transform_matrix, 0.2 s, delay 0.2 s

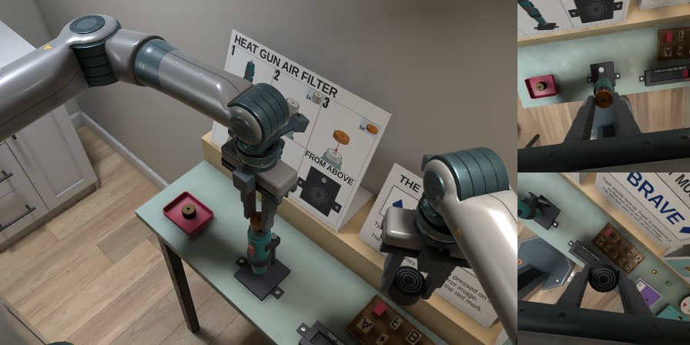R 510 -403 284, 0 0 -100, 37 -93 0, 51. L 508 -123 245, 0 0 -100, -15 -99 0, 34. Camera 125 -387 923, 53 37 -76, 57 -82 0
right matrix: 0.930 0.368 0.003 0.510 0.368 -0.930 -0.002 -0.403 0.002 0.003 -1.000 0.284; gripper: 0.051
left matrix: 0.989 -0.149 -0.001 0.508 -0.149 -0.989 -0.002 -0.123 -0.001 0.002 -1.000 0.245; gripper: 0.034

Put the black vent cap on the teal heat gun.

right gripper: 0.041
left matrix: 0.989 -0.149 -0.001 0.508 -0.149 -0.989 -0.002 -0.123 0.000 0.002 -1.000 0.233; gripper: 0.026
